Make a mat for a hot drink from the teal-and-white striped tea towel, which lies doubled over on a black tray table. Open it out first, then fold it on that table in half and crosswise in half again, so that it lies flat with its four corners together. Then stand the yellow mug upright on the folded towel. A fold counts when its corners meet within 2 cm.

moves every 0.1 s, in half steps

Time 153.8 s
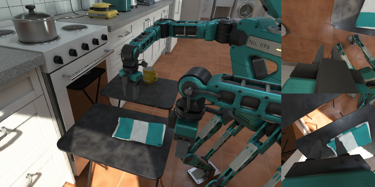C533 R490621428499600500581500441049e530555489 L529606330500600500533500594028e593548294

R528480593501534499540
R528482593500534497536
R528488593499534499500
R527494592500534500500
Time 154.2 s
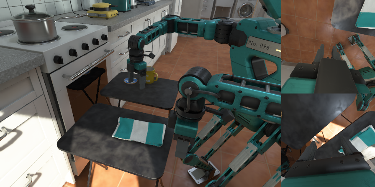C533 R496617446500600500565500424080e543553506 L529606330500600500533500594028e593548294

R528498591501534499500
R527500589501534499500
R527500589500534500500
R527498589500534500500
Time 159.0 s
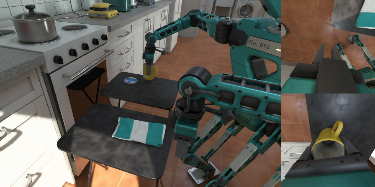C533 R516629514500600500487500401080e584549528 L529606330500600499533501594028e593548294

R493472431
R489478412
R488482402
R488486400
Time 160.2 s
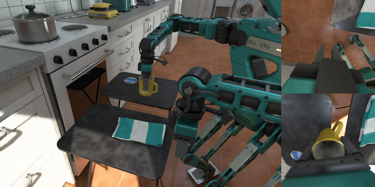C533 R509622449500600500487500401080e547553511 L529606330500600499533501594028e593548294

R488500400e432502432
R489502398
R489500395
R490502397
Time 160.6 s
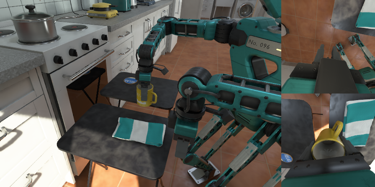C533 R507622426500600500487500401080e533554494 L529606330500600499533501594028e593548294

R489504401
R490506405
R492510415
R492516426
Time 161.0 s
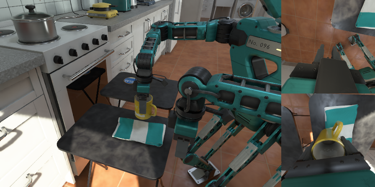C533 R505624405500600500487500401080e524557475 L529606330500600499533501594028e593548295

R492520441e486510441
R493522450e490506450
R496516465
R497510477
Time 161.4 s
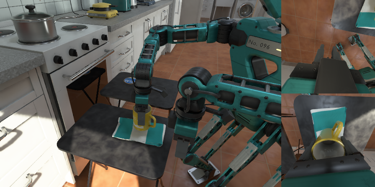C533 R503629394500600500487500401080e522560464 L529606330500600500533500594028e593548295

R499504490
hold
hold
R499506501
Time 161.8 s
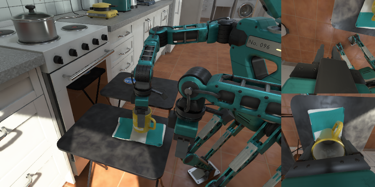C533 R503630393500600500487500401080e522560462 L529606330500600500533500594028e593548294

R497516500
R497522500
R497522503
R499518501
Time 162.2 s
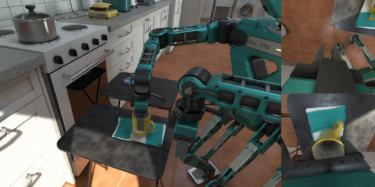C533 R502635393500600500487500401080e522562462 L529606330500600500533500594028e593548294

R500514500
R500510500
R499506501
hold
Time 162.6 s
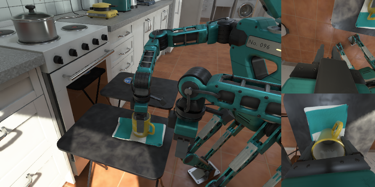C533 R502637393500600500487500401080e522564461 L529606330500600500533500594028e593548294

hold
hold
R500500500
R500502500
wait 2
R500504500500500500514
hold
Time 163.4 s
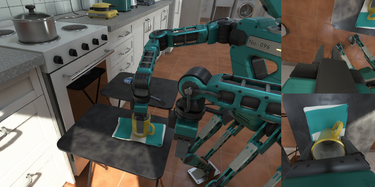C533 R502638393500600500487500401087e522564461 L529606330500600500533500594028e593548294

hold
hold
hold
hold
R500486500
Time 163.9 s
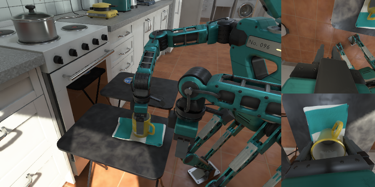C533 R502638393500600500487500401094e522564461 L529606330500600500533500594028e593548294

R500470500
R499454499
R500442500
R503436503e497464511
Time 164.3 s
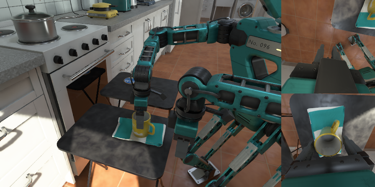C533 R502630393500600500487500401094e522560463 L529606330500600500533500594028e593548294

R508434506
R523438517
R537442528
R548448537
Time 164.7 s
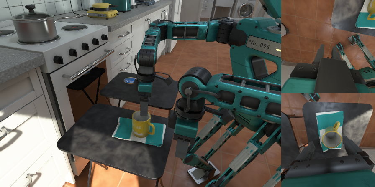C533 R506616396500600499487499401094e522553469 L529606330500600500533500594028e593548294

R555456544
R563466550
R569476553e518486558
R569482555e524488555
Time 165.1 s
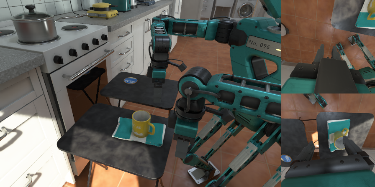C533 R521606407500600499487499401094e526550481 L529606330500600500533500594028e593548294

R569484555e525490551
R569484553
R566484550
R551488540
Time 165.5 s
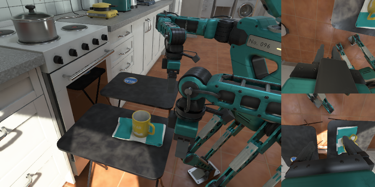C533 R536603419499600499487499401094e532548493 L529606330500600500533500594028e593547294

R535492527
R520496514
hold
hold
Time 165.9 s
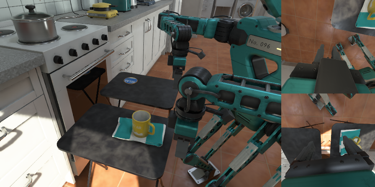C533 R541601423500600500487500401094e534548497 L529606330500600500533500594028e593547294

R500500500
hold
hold
hold
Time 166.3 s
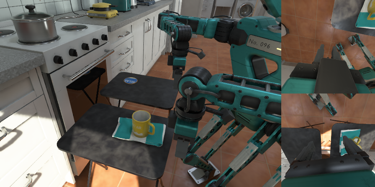C533 R541601423500600500487500401094e534548497 L529606330500600500533500594028e593547294

hold
hold
hold
hold
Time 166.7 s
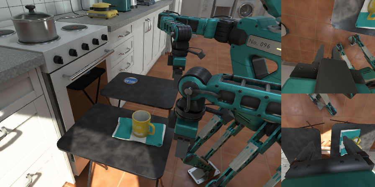C533 R541601423500600500487500401094e534548497 L529606330500600500533500594028e593547294

done
